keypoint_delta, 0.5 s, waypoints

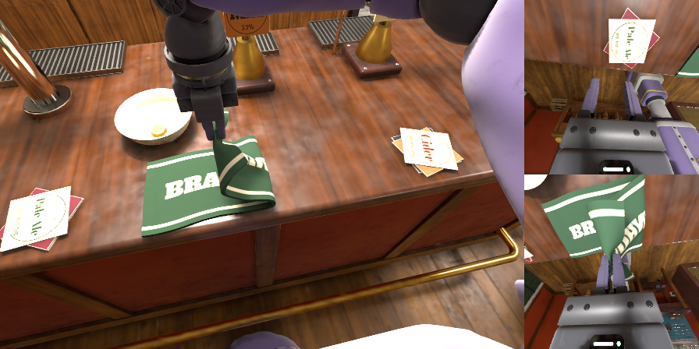R -64 272 269, 1 100 0, 98 -1 17, 4. L -396 270 168, 0 100 0, 98 0 21, 36. Camera 408, 0 82 58, 100 0 0

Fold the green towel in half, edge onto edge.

R424573484504499501495500499 L500500500
